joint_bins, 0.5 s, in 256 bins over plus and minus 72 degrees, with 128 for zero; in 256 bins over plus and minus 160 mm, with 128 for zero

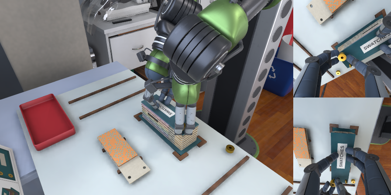R joints -46 15 59 -33 -44 -126, 462 117 94, 0 0 -100, -98 -18 0, 17, tips 0 -17 145, 12 16 146, -12 17 146. L joints 7 14 60 27 -104 43, 480 221 98, 0 0 -100, -64 -77 0, 17, tips 0 19 145, 12 -16 146, -12 -15 147. Torso joints 814. Base. Camera 749 465 446, -46 -66 -60, -81 59 -3

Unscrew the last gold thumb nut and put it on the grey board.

128 128 128 128 128 128 37 128 128 128 128 128 128 128 128 128 129 126 131 132 132 136 0 128 123 127 128 132 127 128 133 127 128 128 128 128
